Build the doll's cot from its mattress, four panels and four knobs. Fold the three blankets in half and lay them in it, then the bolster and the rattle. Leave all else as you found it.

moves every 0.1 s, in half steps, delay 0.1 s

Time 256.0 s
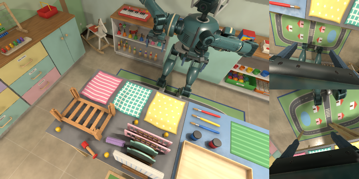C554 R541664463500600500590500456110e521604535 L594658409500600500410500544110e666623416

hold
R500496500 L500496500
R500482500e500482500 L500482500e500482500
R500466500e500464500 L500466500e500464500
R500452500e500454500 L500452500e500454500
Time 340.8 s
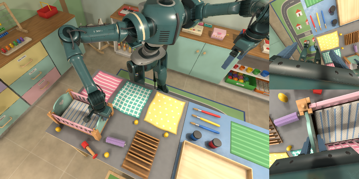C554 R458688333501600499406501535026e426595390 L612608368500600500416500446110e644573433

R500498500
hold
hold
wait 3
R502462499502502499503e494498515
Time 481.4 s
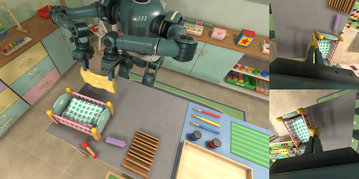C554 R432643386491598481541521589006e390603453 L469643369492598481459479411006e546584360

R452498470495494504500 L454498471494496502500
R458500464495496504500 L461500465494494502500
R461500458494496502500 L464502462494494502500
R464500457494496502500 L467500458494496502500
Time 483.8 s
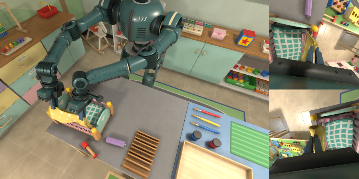C554 R400661335487593466533537587006e412612428 L437661320487593465466463413006e514604368

hold
hold
hold
hold
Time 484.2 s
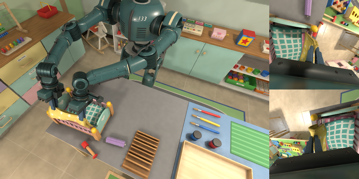C554 R400661334487593465533537587006e413612428 L437661320486593465466463414006e514604368

hold
hold
hold
hold
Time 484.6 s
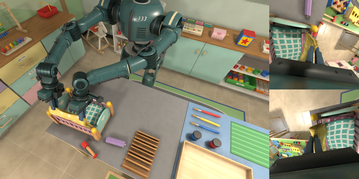C554 R400661334487593465533537587006e413612428 L437661320486593465466462414006e514604368

hold
hold
hold
hold
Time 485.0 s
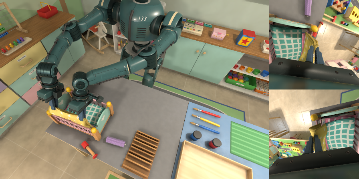C554 R400661334487593465533537587006e413612428 L437661320486593465466462414006e514604368

hold
hold
R500514506 L505514503502500499500
R501528510504500499500 L506528506506500498500
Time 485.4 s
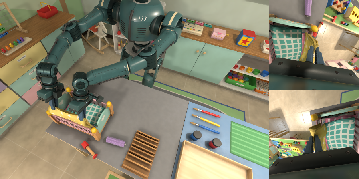C554 R400661334487593465533537587006e413612428 L437661320486593465466462414006e514604368

R503534516508500497500 L508536512507498496500
R507530521508502497500 L510532518507498496500
R507526527508502497500 L513528525508500497500
R508522529508500497500e480502517 L514522529508500497500
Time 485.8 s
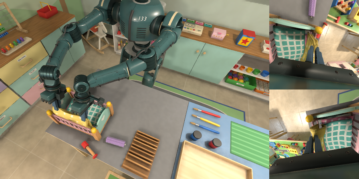C554 R401667337488594469534533588006e412615429 L438668322488594469466467412006e514607368

R508522531508500497500 L514522529507500496500
R511522532508500497500 L514524529507500496500
R511524532508502497500 L514524529508500497500
R510524530508502497500 L515524526508500497500
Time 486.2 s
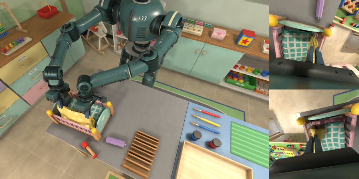C554 R403672343490596474534528590006e408617433 L441672329490596474465472410006e516608366

R510526528508500497500 L513524527507500496500
R508526529508500497500 L513526527507498496500
R508524531508500497500 L512524530507500496500
R511524532508500497500 L514524529508500497500
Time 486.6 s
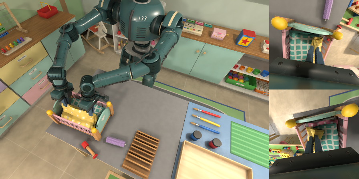C554 R405677349492597478535523591006e405619436 L443678334492597479465477409006e519610365

R510524530508500497500 L513524527508500497500
R510524530508502497500 L513524527507500496500
R511524532509502497500 L514524529507500496500
R509524533509500497500 L512524530509500497500e506504498
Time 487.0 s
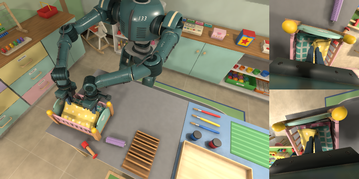C554 R408682355494598483535518592006e403622438 L445683340494598484464482408006e521612364

R508522531509500497500 L512524530509500497500
R510522528508500497500 L512520528507500496500
R505514521 L508514518
hold
